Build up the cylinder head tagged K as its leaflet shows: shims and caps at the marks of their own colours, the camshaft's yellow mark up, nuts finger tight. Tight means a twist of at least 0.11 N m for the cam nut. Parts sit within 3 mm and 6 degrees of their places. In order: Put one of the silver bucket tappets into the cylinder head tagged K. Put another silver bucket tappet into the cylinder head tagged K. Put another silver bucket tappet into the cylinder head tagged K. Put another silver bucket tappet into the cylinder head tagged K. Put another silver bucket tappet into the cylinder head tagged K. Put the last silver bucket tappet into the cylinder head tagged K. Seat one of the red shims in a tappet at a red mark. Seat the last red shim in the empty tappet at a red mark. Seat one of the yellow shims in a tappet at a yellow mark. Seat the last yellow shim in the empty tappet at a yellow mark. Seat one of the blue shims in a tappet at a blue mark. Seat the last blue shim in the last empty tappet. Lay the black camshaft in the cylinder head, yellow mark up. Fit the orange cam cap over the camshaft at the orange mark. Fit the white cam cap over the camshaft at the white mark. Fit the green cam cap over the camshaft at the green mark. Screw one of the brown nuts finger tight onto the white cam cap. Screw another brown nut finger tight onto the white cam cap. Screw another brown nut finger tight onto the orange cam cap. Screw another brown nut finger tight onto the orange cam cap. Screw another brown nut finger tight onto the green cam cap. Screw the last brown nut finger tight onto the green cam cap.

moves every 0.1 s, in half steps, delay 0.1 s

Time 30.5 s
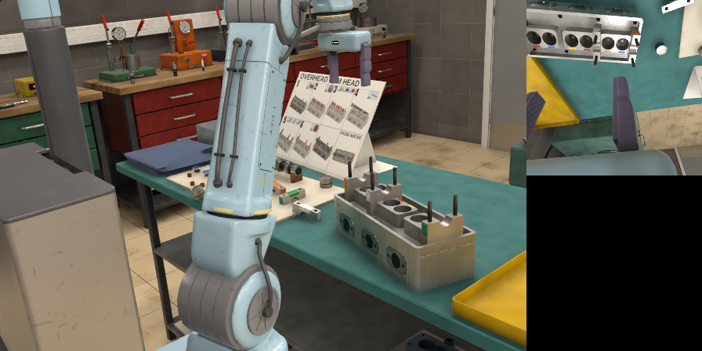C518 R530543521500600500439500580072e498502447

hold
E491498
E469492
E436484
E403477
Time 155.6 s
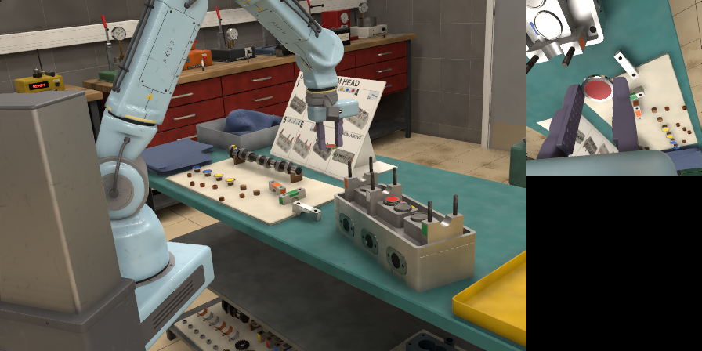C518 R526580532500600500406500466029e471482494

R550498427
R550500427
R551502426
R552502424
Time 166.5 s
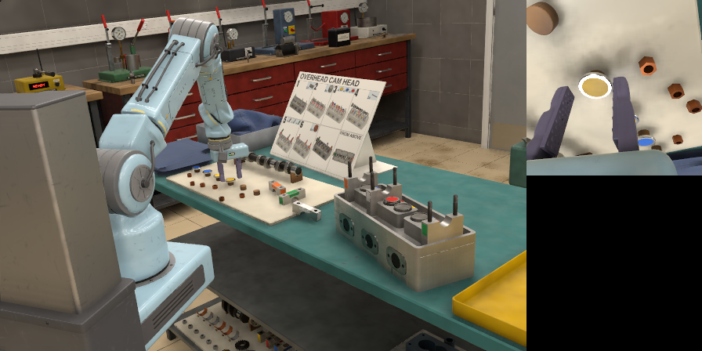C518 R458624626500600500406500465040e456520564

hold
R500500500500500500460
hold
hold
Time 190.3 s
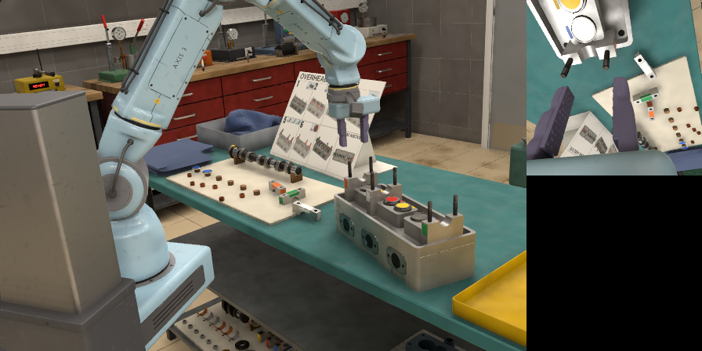C518 R531580541500600500406500465040e476486498

R431504578
R431504578e482496532
R431504578
R432506579
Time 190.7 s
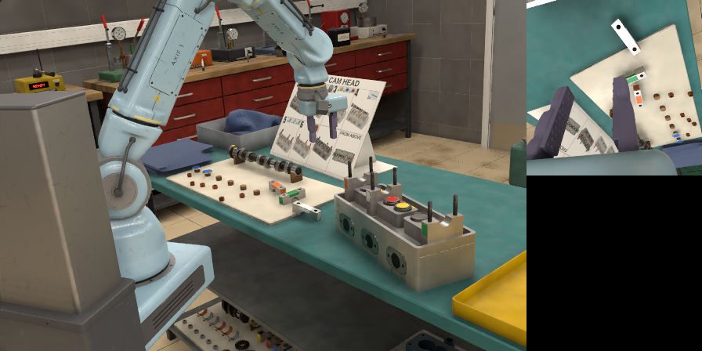C518 R516581557500600500406500466040e472485505

R431508580
R432510579
R432512579
R434514577
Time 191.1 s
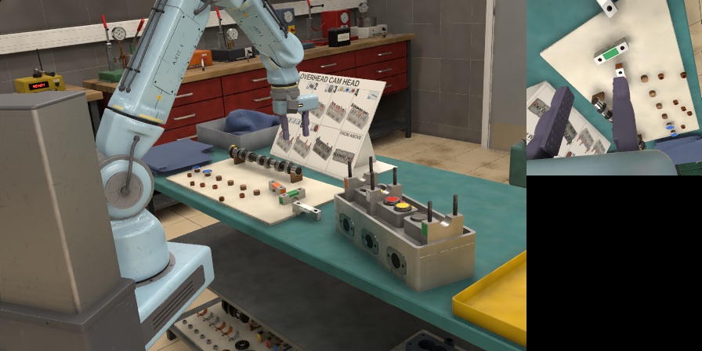C518 R501583575500600500406500466040e469486515

R436516574
R436516574
R435518579
R435518576
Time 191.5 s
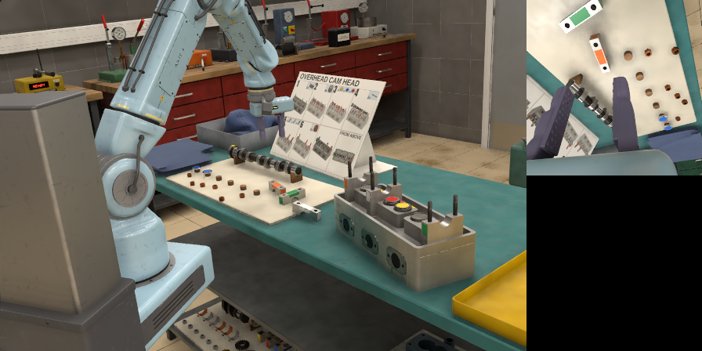C518 R487586591500600500406500466040e466490527

R434518577
R434518577
R435518579
R436518577
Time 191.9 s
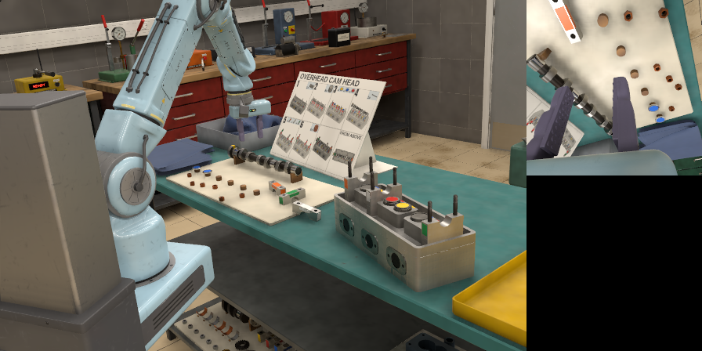C518 R473590608500600500406500466040e461496540

R435518579
R436518577
R436518577
R436518577e473550558
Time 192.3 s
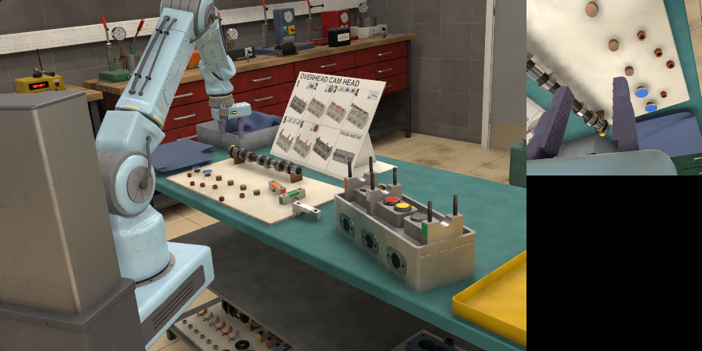C518 R459594625500600500406500466040e455505553

R435520579
R438528576
R440536570
R449552562
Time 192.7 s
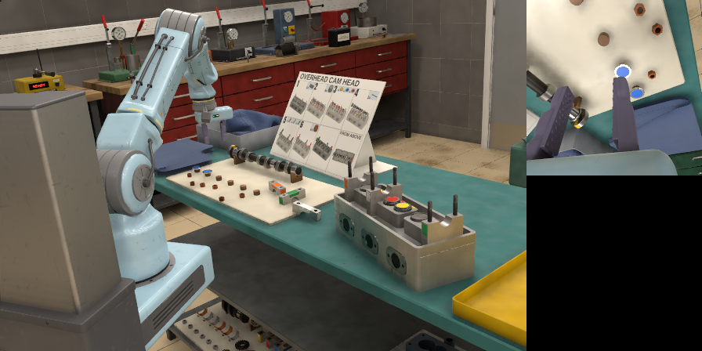C518 R445600642500600500406500465040e447519566

R460564552
R471568538
R484560526
R493548515
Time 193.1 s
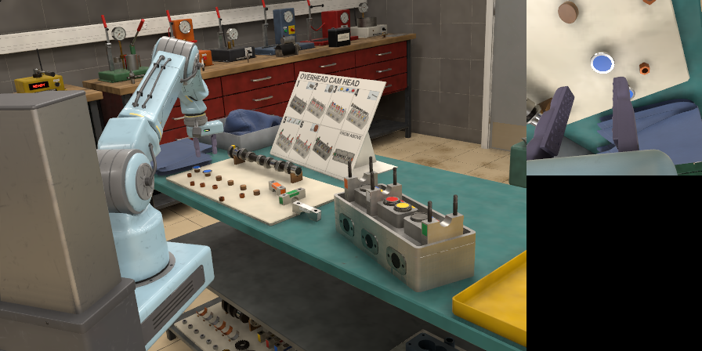C518 R438614650500600500406500465040e442533575

R496534507
R499518504
hold
hold
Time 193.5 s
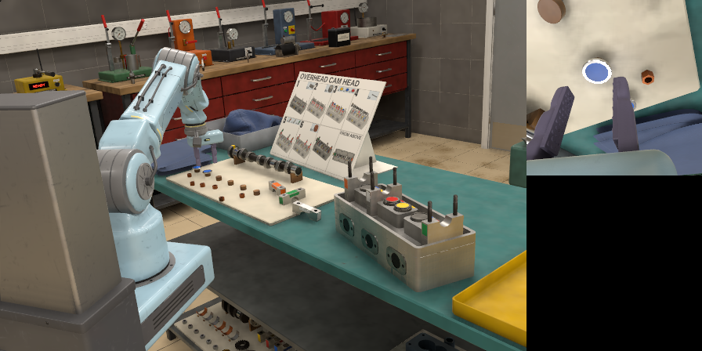C518 R438618652500600500406500465040e442537576

hold
R500504500
R501510498
R501516498
R503518500
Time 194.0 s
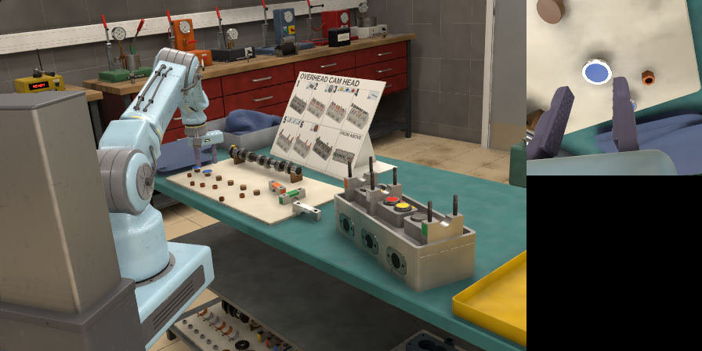C518 R438620651500600500406500465040e442537576

R502520501
R502520501
R502516501
R503510500
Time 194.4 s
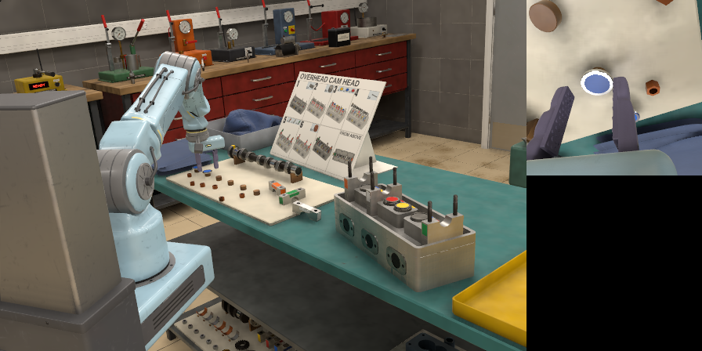C518 R438624652500600500406500465040e442540577

R501506498
hold
hold
R500500500500500500460
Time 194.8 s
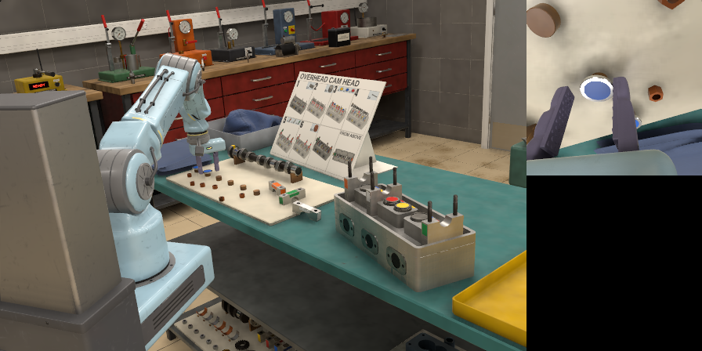C518 R439625651500600500406500466040e442540577

hold
hold
hold
hold
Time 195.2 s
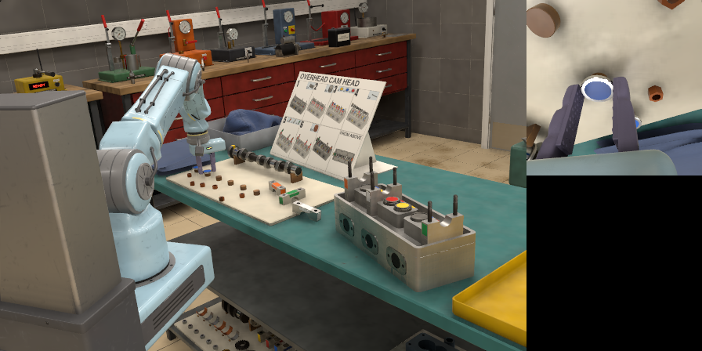C518 R439625652500600500406500466029e442540577

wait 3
R500492500
R500482500
R500470500
R503460497
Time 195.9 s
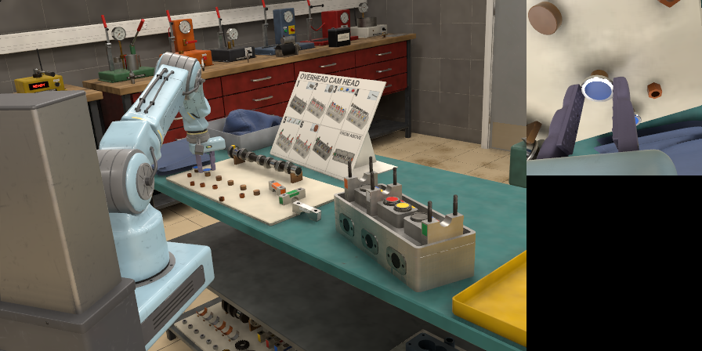C518 R439622651500600500406500466029e442538576

R509450489
R518446478
R529452462
R540460445
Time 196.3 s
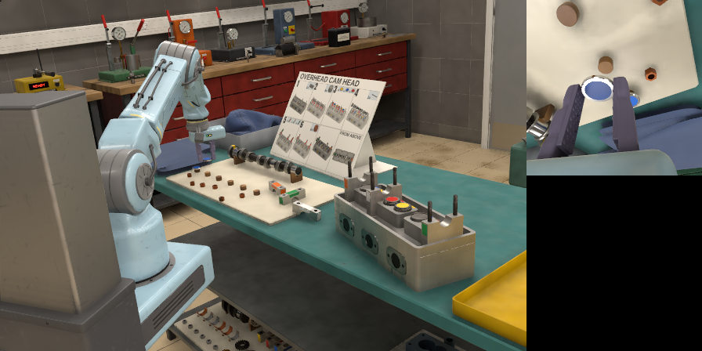C518 R441612648500600500406500466029e445528572

R549470434
R553474430e545438449
R553478430
R553478430
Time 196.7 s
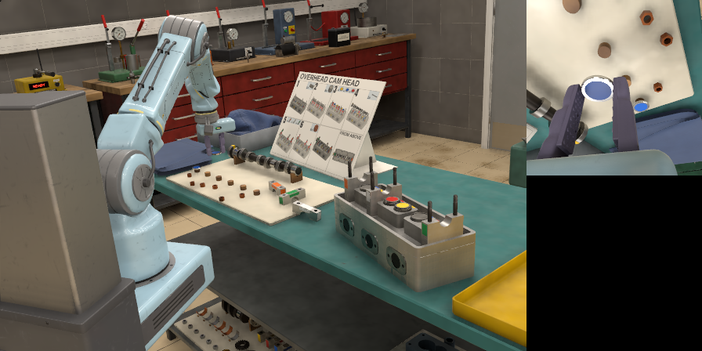C518 R452606634500600500406500466029e454514561

R549478431
R552478431
R553476430
R553476430
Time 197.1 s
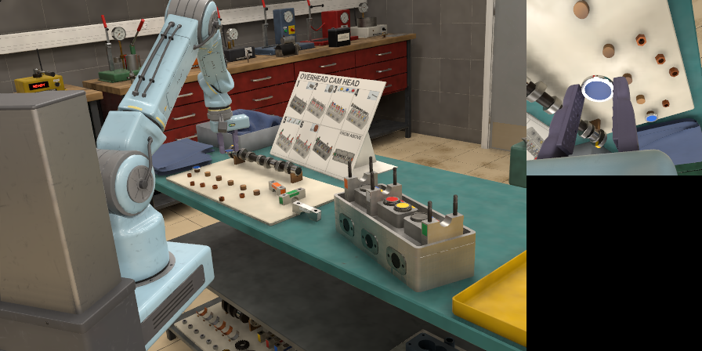C518 R463601619500600500406500466029e460504549

R554476428
R554476431
R553476432
R553476430
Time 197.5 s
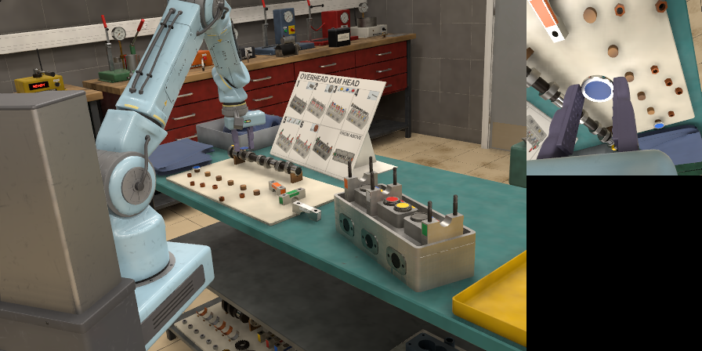C518 R475596604500600500406500466029e464496537

R553478430
R552480431
R550478433
R551476428
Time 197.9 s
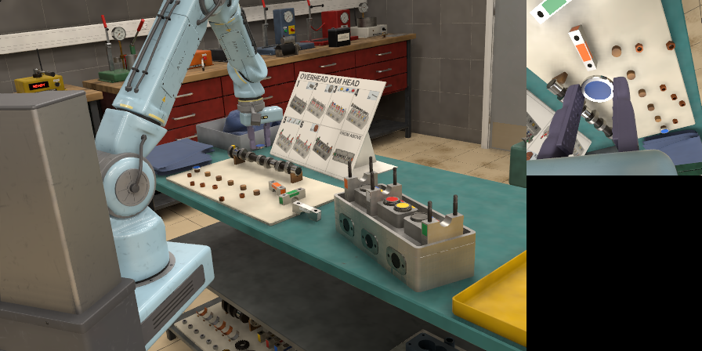C518 R486591588500600500406500465029e467490525

R551478428
R553480430
R553480430
R551482428
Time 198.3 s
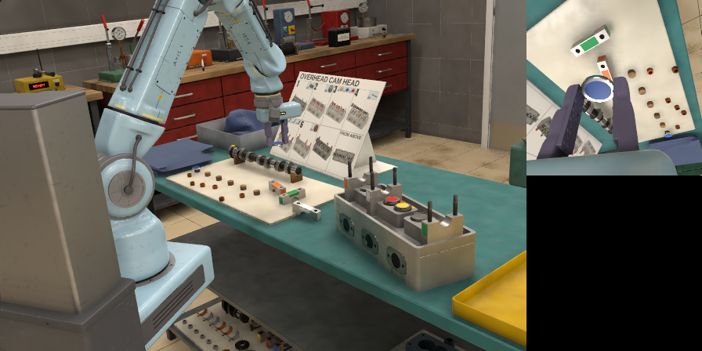C518 R497586573500600500406500466029e468485513

R551484428
R553486430
R553488430
R556488429e510496456
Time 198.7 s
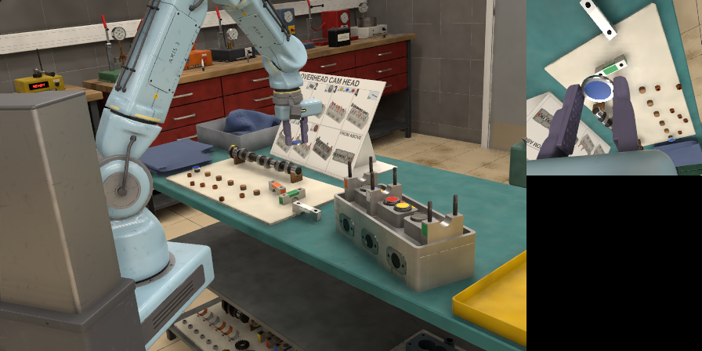C518 R509583557500600500406500466029e469483504

R554490431e512498458
R554492428e511498462
R553494427e511500465
R551496428e512502466
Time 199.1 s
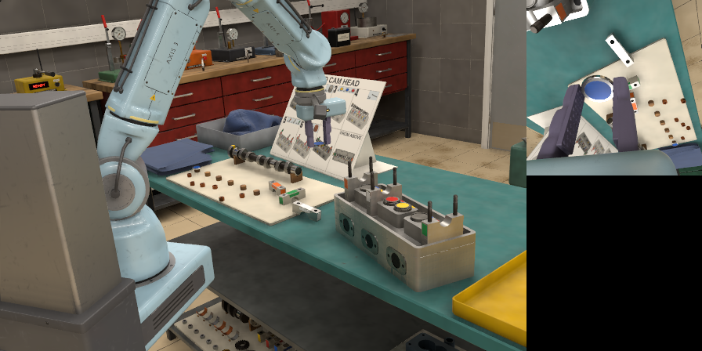C518 R521581542500600500406500465029e472483496

R550500430
R553500427
R553500427
R551502428
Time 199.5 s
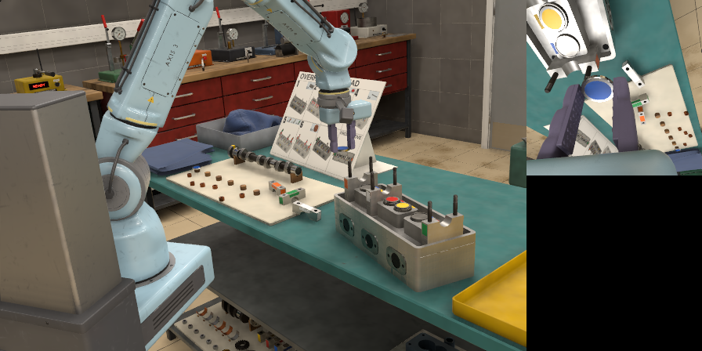C518 R532580526500600500406500466029e475484489

R551502428
R552502424
R551500426
R551500428
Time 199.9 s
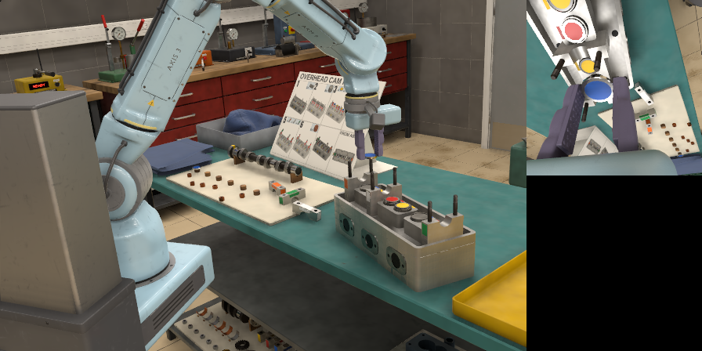C518 R543581510500600500406500466029e480487482

R554500428
R553506430
R547524437
R536542450
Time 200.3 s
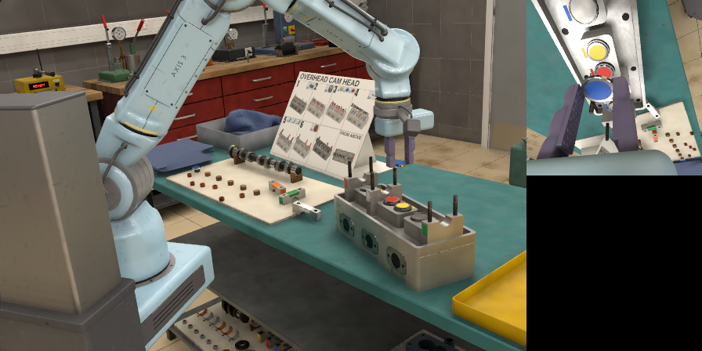C518 R554582494500600500406500466029e487492475

R521556468
R507560485
R500554497
R500546500
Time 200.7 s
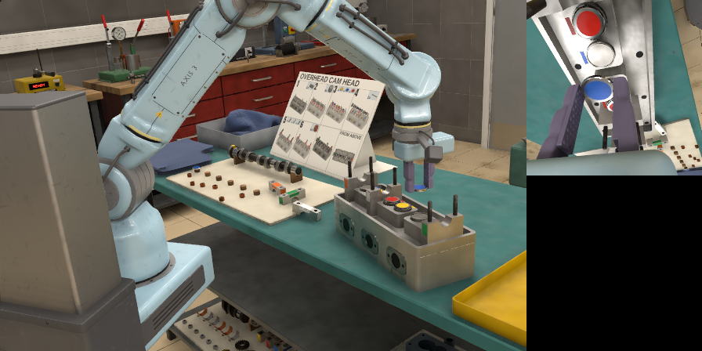C518 R558594489499600500406500466029e493498473

R500532500
R500524500
R500512500
hold
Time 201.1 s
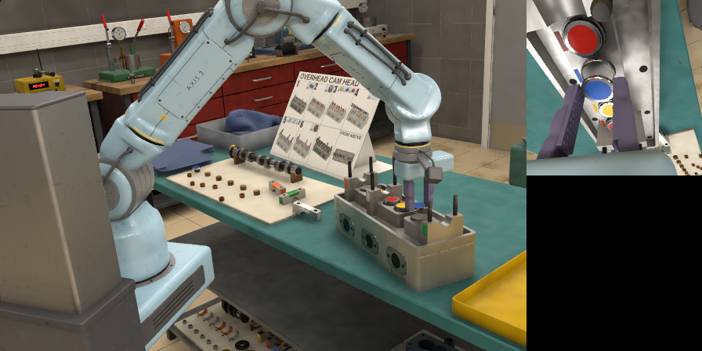C518 R558600489500600500406500465029e495500473

hold
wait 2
R500502500
hold
R503504500
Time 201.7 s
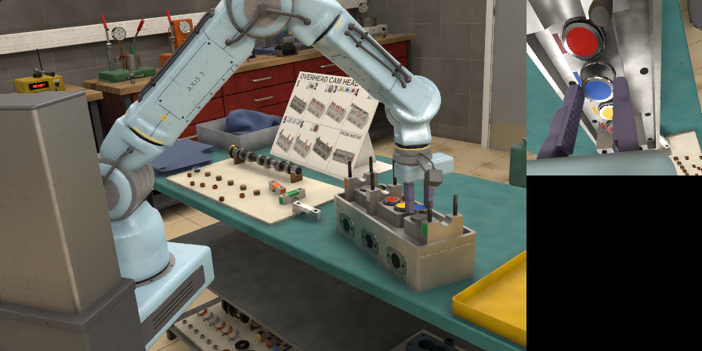C518 R558601489500600500406500466029e495500473

R503506500
R500508500
R500508500
R501508498
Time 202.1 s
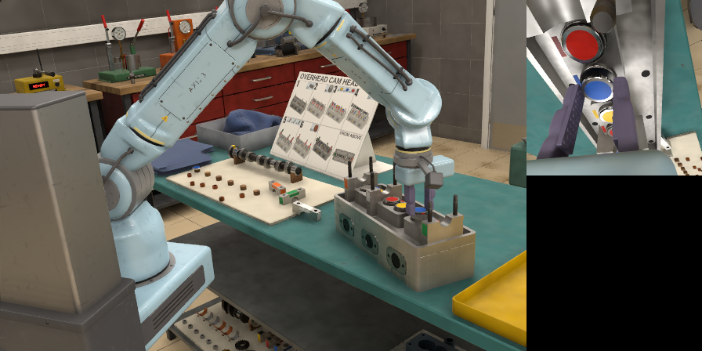C518 R559602489500600500406500466029e496501473

R503506500
R500504500
R500504500
hold
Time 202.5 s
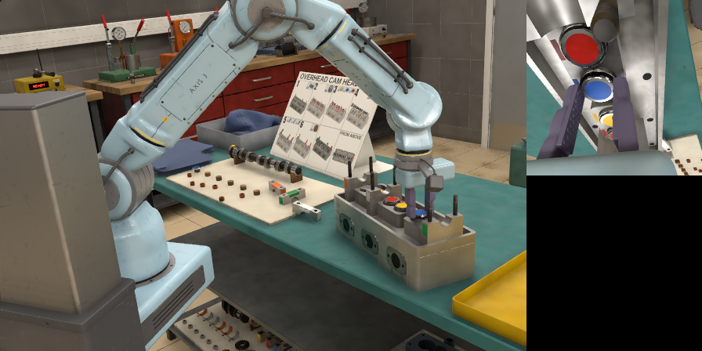C518 R559604488500600500406500466029e497501473

hold
hold
R500500500500500500515
R498500499500500500508
hold
